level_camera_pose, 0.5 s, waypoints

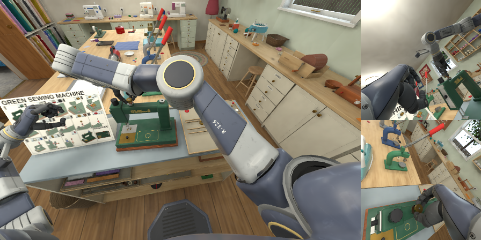R -230 353 421, 0 100 0, 57 0 82, 17, tips 16 28 124, 24 60 126, 7 60 125, -10 43 56, -22 42 51. L -450 350 322, 68 41 61, -29 91 -29, 12, tips 17 -28 106, 17 -66 108, 6 -43 74, -10 -40 66, -21 -39 59. Base. Head -11 50. Camera 623, 0 77 64, 100 0 0
R442588355500600500557500582017t500500500i500500500m500500500r500500500l500500500 L388588331568541561471591471012t500500500i500500500m500500500r500500500l500500500 B500500500 E500500

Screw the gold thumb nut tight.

R442588355500600500559500581020t500497500i500502500m500502500 L387588331m500499499l500500499
